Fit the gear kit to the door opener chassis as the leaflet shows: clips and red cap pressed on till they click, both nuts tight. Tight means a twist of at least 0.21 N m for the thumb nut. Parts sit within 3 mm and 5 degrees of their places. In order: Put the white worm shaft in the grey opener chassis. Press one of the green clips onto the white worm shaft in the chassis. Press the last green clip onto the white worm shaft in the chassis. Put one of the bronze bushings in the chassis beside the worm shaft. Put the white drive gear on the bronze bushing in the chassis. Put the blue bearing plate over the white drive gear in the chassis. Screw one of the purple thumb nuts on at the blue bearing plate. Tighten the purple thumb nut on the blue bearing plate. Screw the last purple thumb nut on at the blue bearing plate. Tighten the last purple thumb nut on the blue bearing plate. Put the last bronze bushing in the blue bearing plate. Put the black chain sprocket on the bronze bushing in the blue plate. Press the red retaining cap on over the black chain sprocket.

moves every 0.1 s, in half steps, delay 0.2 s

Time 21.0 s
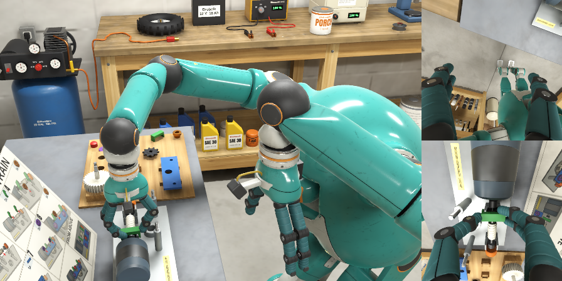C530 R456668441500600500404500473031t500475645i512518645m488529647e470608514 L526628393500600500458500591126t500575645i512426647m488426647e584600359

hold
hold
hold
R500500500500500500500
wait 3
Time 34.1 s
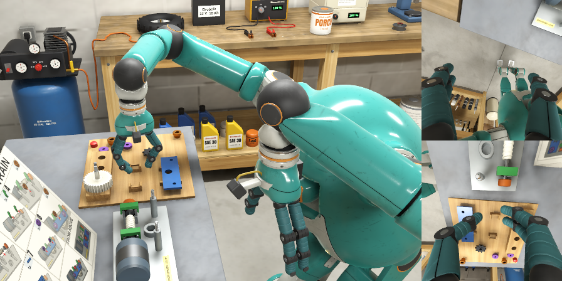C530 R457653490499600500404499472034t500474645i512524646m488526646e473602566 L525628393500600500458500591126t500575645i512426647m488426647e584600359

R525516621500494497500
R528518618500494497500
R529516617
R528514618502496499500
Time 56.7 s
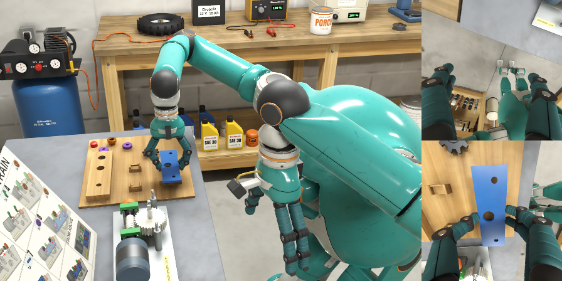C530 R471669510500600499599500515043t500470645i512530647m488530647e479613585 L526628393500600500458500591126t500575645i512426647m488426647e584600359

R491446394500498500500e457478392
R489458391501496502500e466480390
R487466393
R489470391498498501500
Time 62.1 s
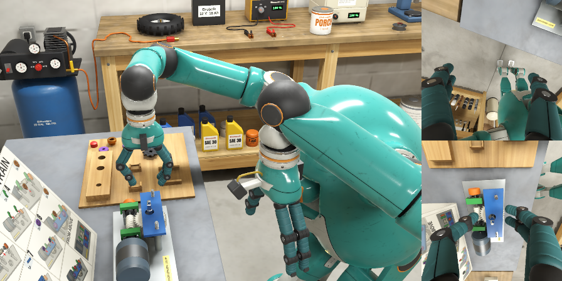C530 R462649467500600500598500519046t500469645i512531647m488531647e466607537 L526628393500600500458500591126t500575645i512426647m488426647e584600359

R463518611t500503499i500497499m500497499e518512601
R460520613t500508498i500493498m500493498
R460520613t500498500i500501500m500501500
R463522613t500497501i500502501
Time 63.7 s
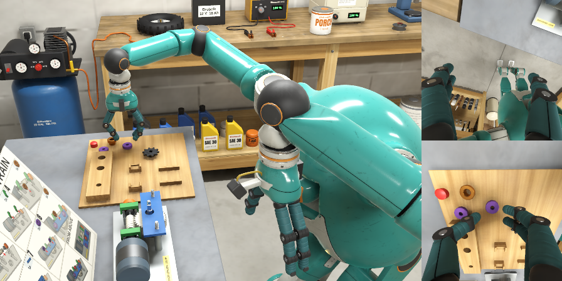C530 R435671549500600500598500520039t500472645i512527647m488528646e491614598 L526628393500600500458500591126t500575645i512426647m488426647e584600359

hold
hold
R500514500
R500528503
R500530503
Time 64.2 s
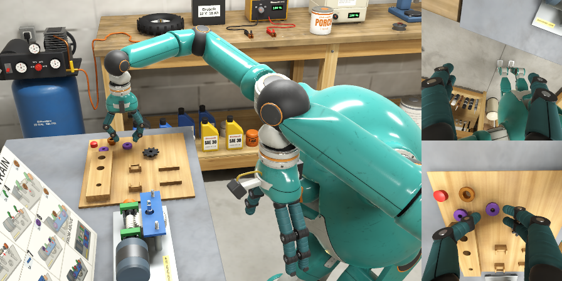C530 R435673549500600500598500520039t500472645i512527647m488528646e491614598 L526628393500600500458500591126t500575645i512426647m488426647e584600359

R500524503
R500514500
hold
hold
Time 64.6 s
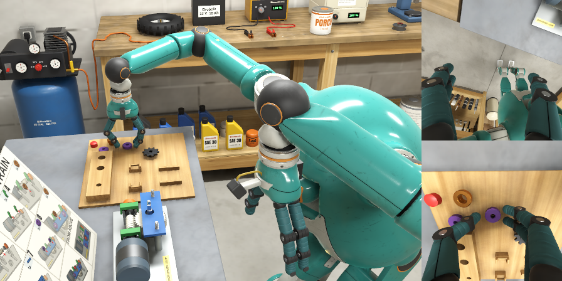C530 R435678550500600500598500519039t500472645i512527647m488528646e491615598 L526628393500600500458500591126t500575645i512426647m488426647e584600359

Rt500504500i500496500m500497500
Ri500495500m500496500
Rt500504500i500495500
Rt500504500i500495500m500496500
Rt500504500i500495500m500496500
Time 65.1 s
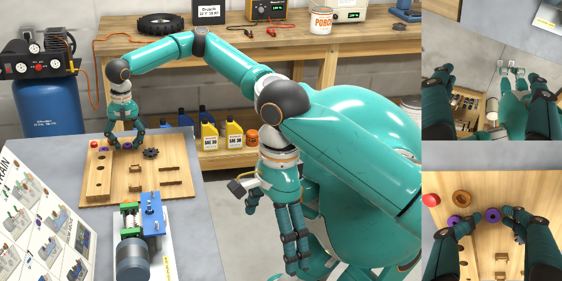C530 R435678550500600500598500520033t500475645i512524647m488525646e491615598 L526628393500600500458500591126t500575645i512426647m488426647e584600359

Rt500504500i500495500m500496500
Rt500504500i500495500m500496500
Rt500499500i500500499m500496500
Rt500501500i500499499m500501500
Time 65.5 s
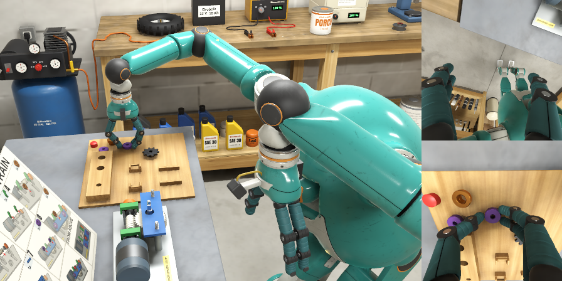C530 R435678550500600500598500520025t500479645i512519647m488521646e491615598 L526628393500600500458500591126t500575645i512426647m488426647e584600359

Rt500506498i500495498m500498499
Rt500511496i500492498m500495498
Rt500510497m500494498
Ri500492498m500493498
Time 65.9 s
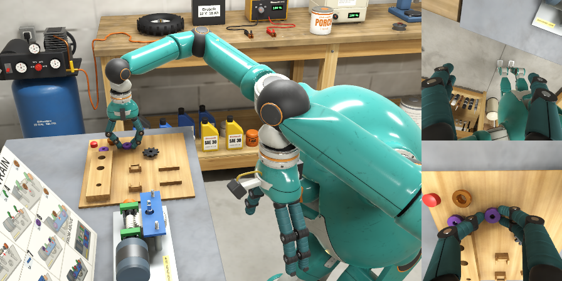C530 R435678550500600500598500519023t500479645i512518646m488520646e491615598 L526628393500600500458500591126t500575645i512426647m488426647e584600359

R500498500
R500482500
R502462496t500509497
R511446472502496499500i500492497m500493498
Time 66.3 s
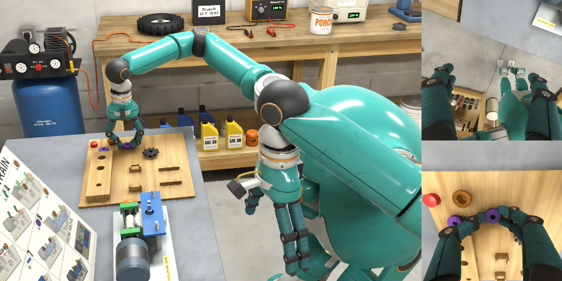C530 R435678550500600500598500519021t500481645i512518646m488520646e491615598 L526628393500600500458500591126t500575645i512426647m488426647e584600359

R520440443502492499500t500510496
R529446414500488500500i500491497
R535458396500486500500m500492498e461494457
R537468389500482500500t500510496e455494447
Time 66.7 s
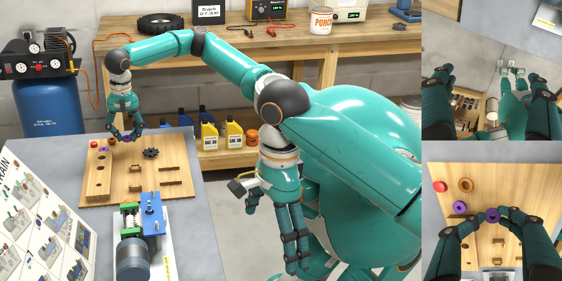C530 R437667544500600500597500522021t500481645i512517646m488519646e489614596 L526628393500600500458500591126t500575645i512426647m488426647e584600359

R535474391500480500500e454494440
R535478391499480498500t500511496e452494428
R534478389499480498500i500491497m500491497e454494421
R534480386500478500500e456494414
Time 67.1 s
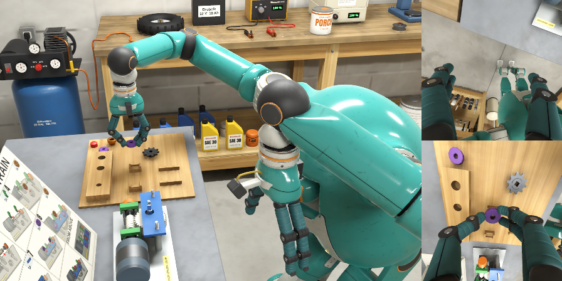C530 R444660521500600501594500535021t500481645i512517646m488519646e480613585 L526628393500600500458500591126t500575645i512426647m488426647e584600359

R536482388500476500500i500490497e459496406
R536480388499476498500e467492402
R535480391499478498500e475490403
R535476391498478501500e484484401
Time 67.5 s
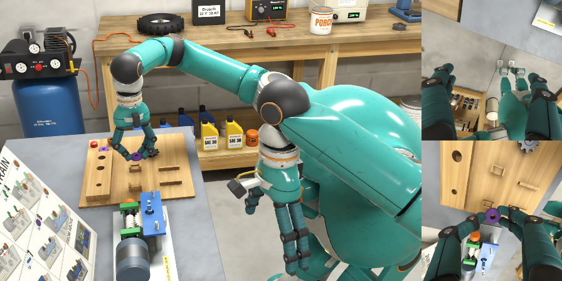C530 R452655497500600501587500549021t500481645i512517646m488519646e470611567 L526628393500600500458500591126t500575645i512426647m488426647e584600359

R537478389500478500500
R535482391500480500500
R537488389500480500500
R537494392498482501500e512490397
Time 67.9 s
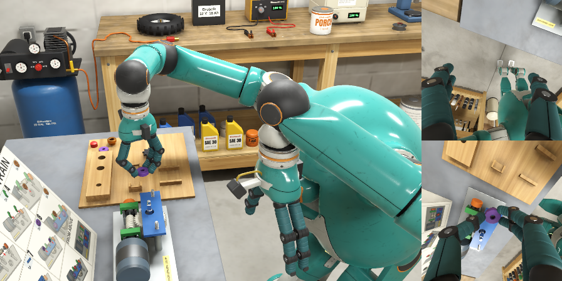C530 R460650470501600501576499565020t500481645i512517646m488519646e466609539 L526628393500600500458500591126t500575645i512426647m488426647e584600359

R535500399497486500500e517494406
R529514417497488500500e516502420
R522530439500492500500
R511532467498496501500
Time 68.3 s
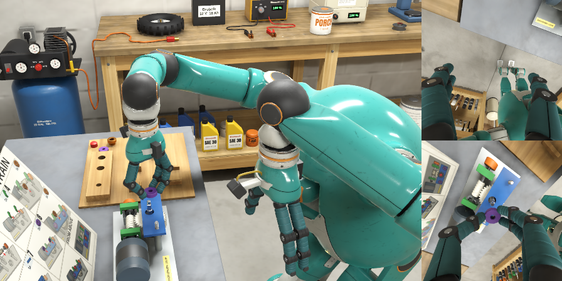C530 R468649447501600501568499573020t500481645i512517646m488519646e469608518 L526628393500600500458500591126t500575645i512426647m488426647e584600359

R504532486
R500518497
hold
hold
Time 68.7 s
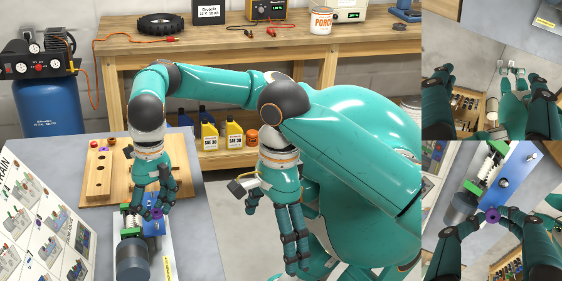C530 R470655441500600501566499575020t500481645i512517646m488519646e469610514 L525628393500600500458500591126t500575645i512426647m488426647e584600359

R500500500
hold
R500502500
R502506499
R502508499
R500508500
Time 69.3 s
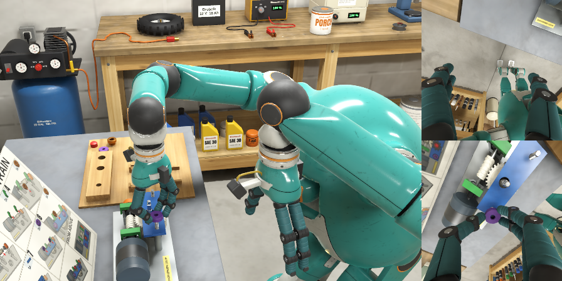C530 R470656441500600500566500575020t500481645i512517646m488519646e469611514 L526628393500600500458500591126t500575645i512426647m488426647e584600359

R500508500
R500508500
R500510500
R500510500
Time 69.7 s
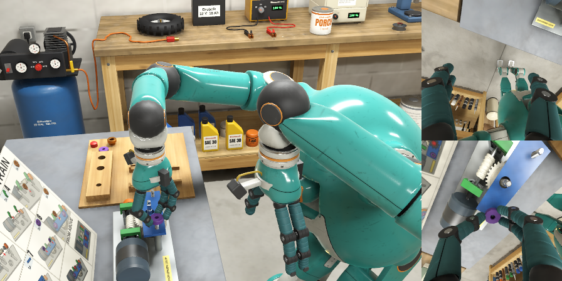C530 R470658441500600500566500575020t500481645i512517646m488519646e469612514 L526628393500600500458500591126t500575645i512426647m488426647e584600359

R500510500
R500508500
R500508500
R500506500
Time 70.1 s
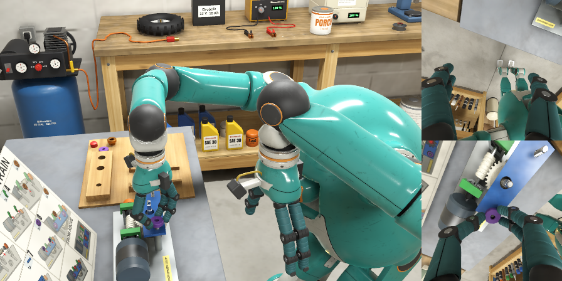C530 R470660441500600500566500575020t500481645i512517646m488519646e469613514 L526628393500600500458500591126t500575645i512426647m488426647e584600359

hold
R502504499
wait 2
R502504499500536500500t500518493i500486495m500488496
R501504502500574500500t500520492i500484494m500486495
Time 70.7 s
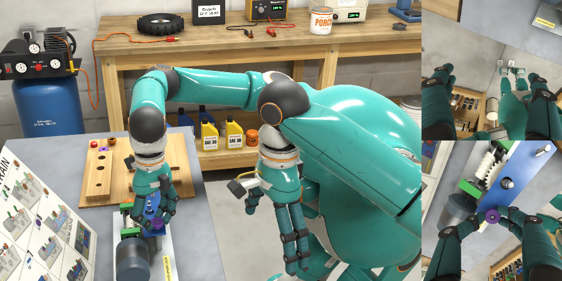C530 R470661441500600500566500575020t500481645i512517646m488519646e468614514 L526628393500600500458500591126t500575645i512426647m488426647e584600359

R501504502500596500500t500520491m500485495e500494500
R502504499500606500500t500520491
R502504499500610500500e503488500
R502504499499614498500
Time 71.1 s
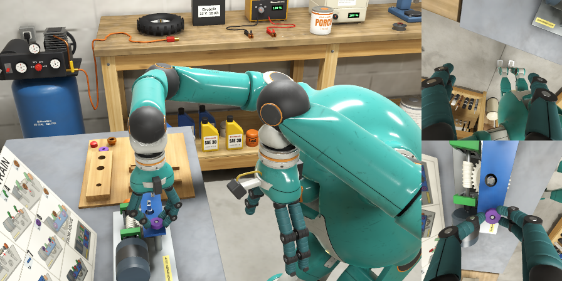C530 R470661441500600500595500530019t500481645i512516646m488519646e468613515 L526628393500600500458500591126t500575645i512426647m488426647e584600359

R502504496499614498500e504484502 Le503498500
R500502497500614500500
R500502497500612500500
R500502497500612500500e506482500
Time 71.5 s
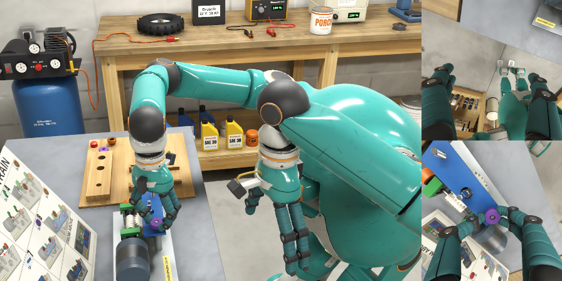C530 R470661441501600500587499450019t500481645i512516646m488518646e469610515 L526628394500600500458500591126t500575645i512426647m488426647e585600359

R500502497500614500500
R500504497500614500500
R499504498500614500500e506484500
R497502497500614500500
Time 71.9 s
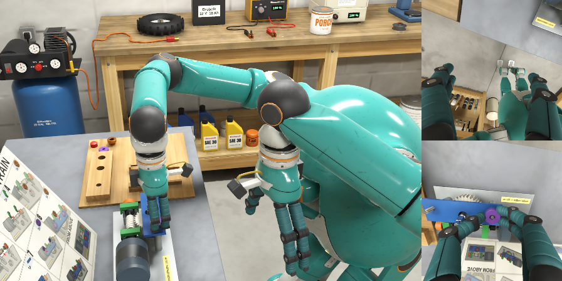C530 R471661441500600500522500403019t500481645i512516646m488518646e470607516 L526628393500600500458500591126t500575645i512426647m488426647e584600359

R499502498500612500500
R499502498500612500500e507482502
R497502500500614500500
R497502500500614500500
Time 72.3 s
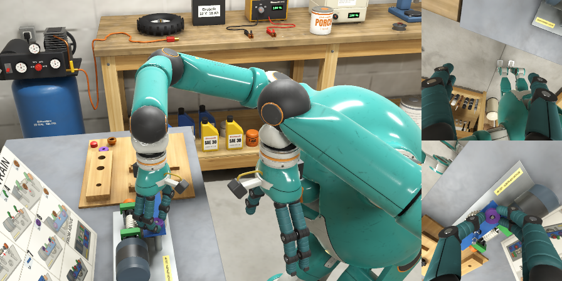C530 R471661441500600500444500417019t500481645i512516646m488519646e471604516 L526628393500600500458500591126t500575645i512426647m488426647e584600359

R497502500500612500500e510478499
R497502500500612500500
R498502501500614500500
R498502501500614500500e511480498
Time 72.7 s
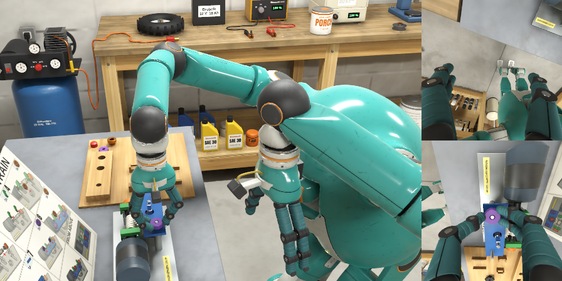C530 R471661440500600500400500496019t500481645i512516646m488519646e474598515 L526628393500600500458500591126t500575645i512426647m488426647e585600359

R498502501500612500500
R500502503500608500500t500515494i500488496m500489496
R500502503500602500500t500505498i500496499m500496499e512480495
R500502503502586499500t500499500i500501500m500501500
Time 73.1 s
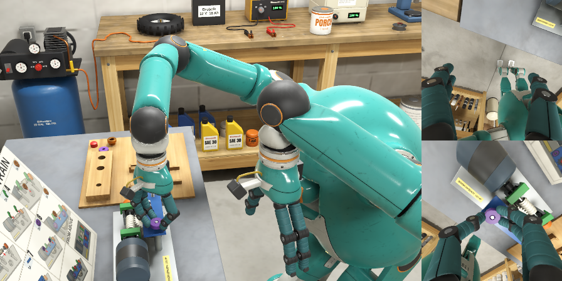C530 R470661440499600500423500564019t500481645i512516646m488519646e475595515 L526628393500600500458500591126t500575645i512426647m488426647e584600359

R501502502502552499500t500498500i500502500m500502500
R501502502500520500500t500498500i500504500m500504500
Rt500497500i500504500m500504500
Rt500495500i500509500m500504500
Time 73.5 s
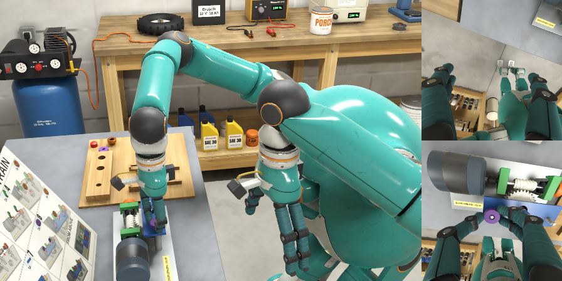C530 R470661441500600500465500594025t500478645i512518646m488521646e477592514 L525628393500600500458500591126t500575645i512426647m488426647e584600359

R500500500t500495500i500507500m500503500
R500500500500494500500t500497500
R500500500500464500500i500501500
R500500500500428500500m500501500e493510504
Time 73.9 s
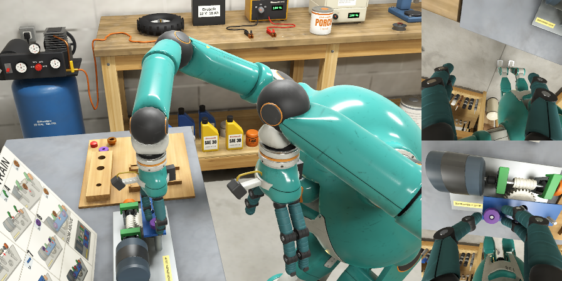C530 R470661441499600500465500594035t500473645i512525646m488525646e477592514 L526628393500600500458500591126t500575645i512426647m488426647e584600359

R500500500500400500500
R500500500500386500500
R500500500500382500500e487522503
R500500500500380500500
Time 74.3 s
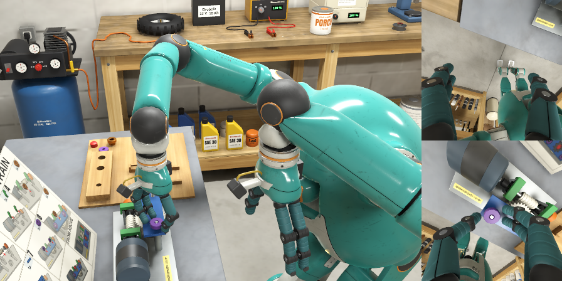C530 R470661441499600500420499560036t500473645i512526646m488525646e476594515 L526628393500600500458500591126t500575645i512426647m488426647e585600359

R501500502500380500500e491516502
R500500500500378500500
R500498500500378500500
R500500500500380500500e491520502
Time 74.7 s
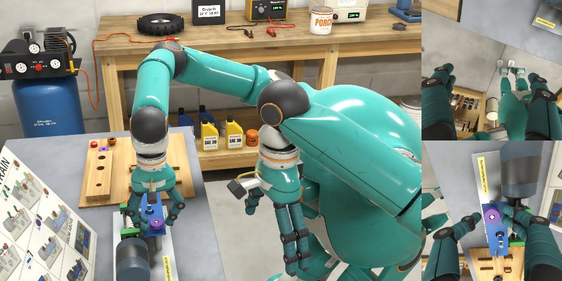C530 R471661441500600499403499475036t500473645i512526646m488526646e473599516 L526628393500600500458500591126t500575645i512426647m488426647e585600359

R500500500500380500500
R500500500500378500500
R500500500500378500500e494516500
R500500500501380502500
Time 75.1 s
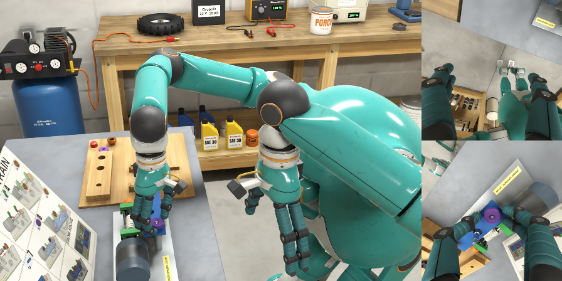C530 R471661441500600499459499409036t500473645i512526646m488526646e471604516 L526628393500600500458500591126t500575645i512426647m488426647e584600359

R500498500501380502500
R500500500500380500500e495518497
R499500498500380500500
R499500498500380500500e497512497
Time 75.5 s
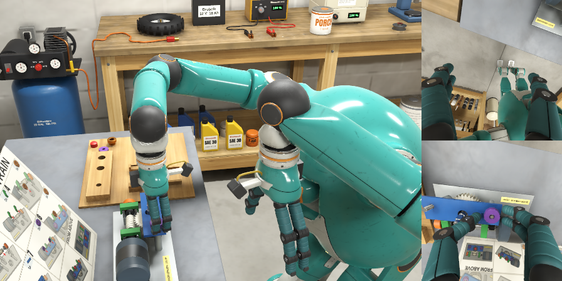C530 R471661441500600500546500411036t500473645i512526646m488526646e470608516 L526628393500600500458500591126t500575645i512426647m488426647e584600359

R500500500500378500500
R500500500500378500500e497510497
R500500500500380500500
R500500500500378500500
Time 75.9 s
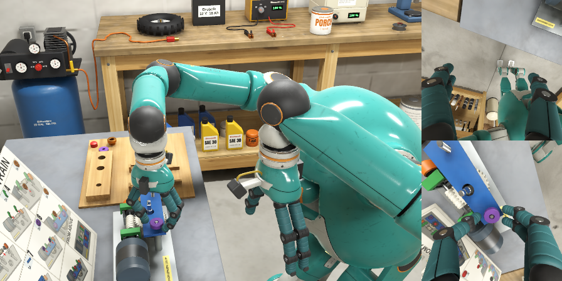C530 R470661441501600500598499480036t500473645i512526646m488526646e469611515 L526628393500600500458500591126t500575645i512426647m488426647e584600359

R501502502500380500500e497510497
R500498500501382502500t500502500i500497500m500498500
R502498499500388500500t500504500i500495500m500496500
R503500500500404500500
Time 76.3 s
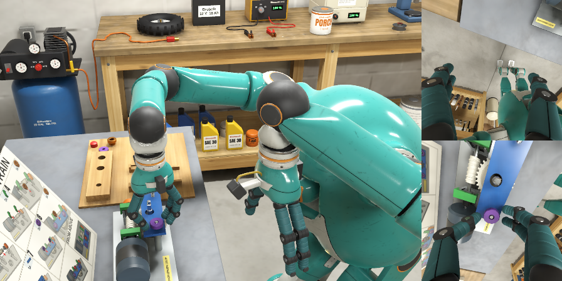C530 R470661441500600501569499572036t500473645i512525646m488525646e468614514 L525628393500600500458500591126t500575645i512426647m488426647e585600359

R500500500500440500500t500504500i500495500m500496500
R500500500500478500500t500504500i500495500m500496500
R500500500500496500500t500499500i500495500
Ri500495500m500496501
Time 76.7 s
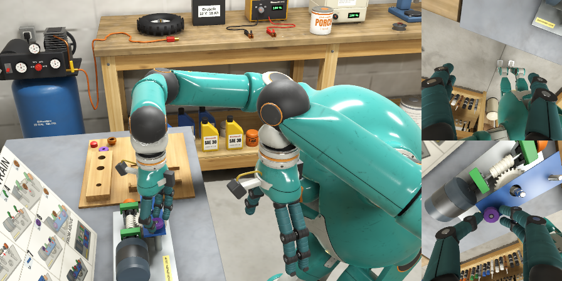C530 R470661441500600501530499596026t500477645i512519646m488521646e468616514 L525628393500600500458500591126t500575645i512426647m488426647e585600359

Ri500495500
R500500500500506500500i500501500m500496500e501492504
R500500500500536500500i500501500m500495500e501492502
R502502499500572500500t500502500i500497499m500498499
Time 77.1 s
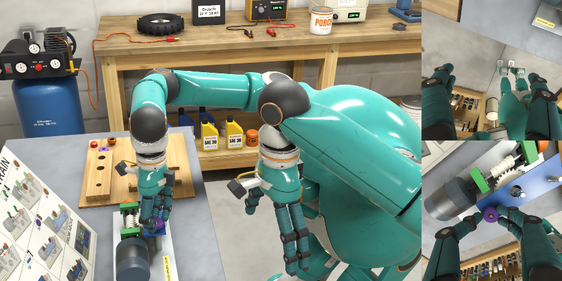C530 R471661441500600501530499595025t500475645i512516647m488517647e468616514 L526628393500600500458500591126t500575645i512426647m488426647e585600359

R500502497500600500500t500510497i500490497m500492497e501488502
R499500498500612500500t500516495i500486495m500488495
R500498500500620500500t500512496i500488496m500490496
R500498500500620500500t500513495i500487495m500489496e503488503
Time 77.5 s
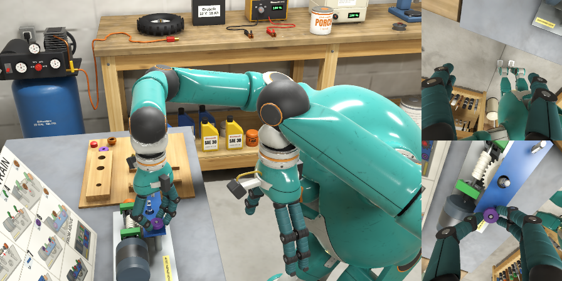C530 R471661441500600501577499564021t500478645i512515646m488515646e468614514 L525628393500600500458500591126t500575645i512426647m488426647e584600359

R498498501500620500500t500515494i500486495m500488495
R498498501500620500500t500518493i500485494m500486494e503486503
R498500501500622500500i500484493m500485494
R498498501501622502500e505480503
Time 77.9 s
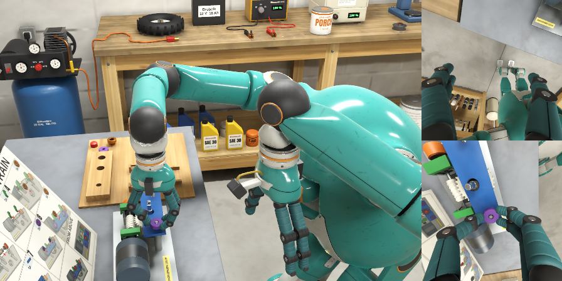C530 R471661441501600500598499482019t500478645i512514646m488515646e469612515 L526628393500600500458500591126t500575645i512426647m488426647e584600359

R498498501500620500500
R498500501500622500500
R498500504500620500500e505480503
R500500503500620500500
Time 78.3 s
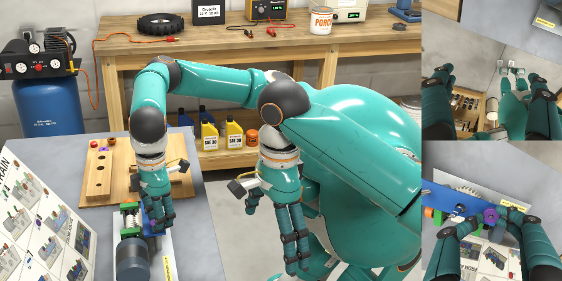C530 R471661440501600499547499412019t500479645i512514646m488514646e470608515 L526628393500600500458500591126t500575645i512426647m488426647e585599359

R500500503500622500500
R500500503502622499500e507482502
R501500504502620499500
R503500503500620500500e508478501
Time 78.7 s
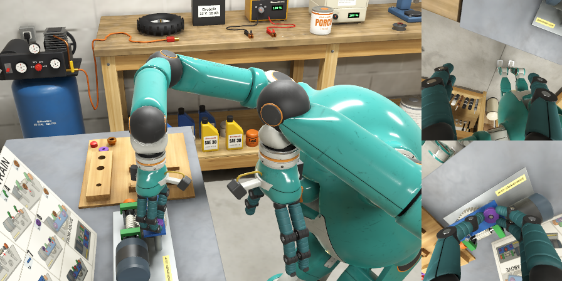C530 R470661440500600499460499408019t500479645i512515646m488514646e471605516 L525628393500600500458500591126t500575645i512426647m488426647e585600359

R503500503500620500500
R503500503500622500500e510478499
R503500500502622499500
R503500500502620499500e513476494
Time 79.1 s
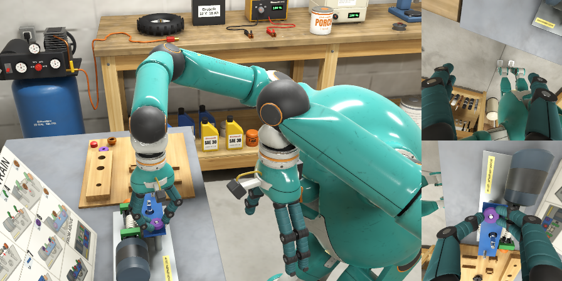C530 R470661441499600499404499473019t500479645i512515646m488514646e472601516 L525628393500600500458500591126t500575645i512426647m488426647e584600359

R503498500500618500500
R503500500500620500500t500514495i500487495m500489496
R503500500500610500500t500506498i500495498m500496498e515478495
R502498499500596500500t500499500i500501500m500501500
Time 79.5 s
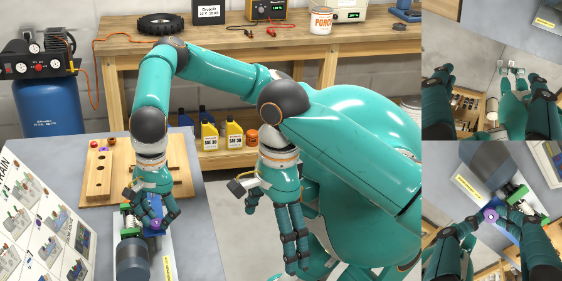C530 R470661441499600500419499558019t500479645i512514646m488514646e475596515 L525628393500600500458500591126t500575645i512426647m488426647e585600359

R502500499500560500500t500498500i500502500m500502500
R502500499500524500500t500497500i500502500m500503500
Rt500496500i500503500m500503500
Rt500495500i500509500m500509500
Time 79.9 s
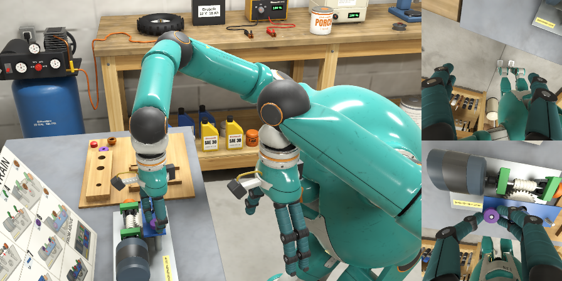C530 R470661441500600500463499593023t500477645i512517646m488517646e477592514 L526628393500600500458500591126t500575645i512426647m488426647e584600359

Rt500498500i500511500m500509500
R500500500500498500500i500508500m500506500
R500500500500472500500i500502500m500502500
R500500500500434500500
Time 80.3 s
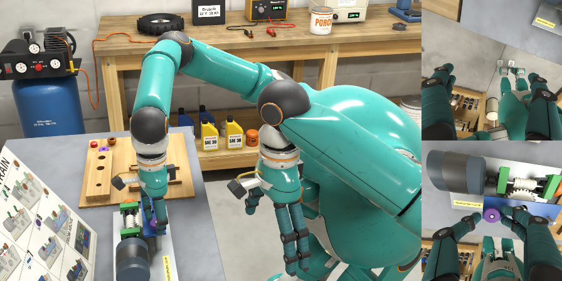C530 R471661441500600501463499593037t500473645i512527647m488526646e477592514 L526628393500600500458500591126t500575645i512426647m488426647e584600359

R498500501500404500500e490514506
R498500501500388500500
R500500500500382500500
R500500500500380500500e488522505
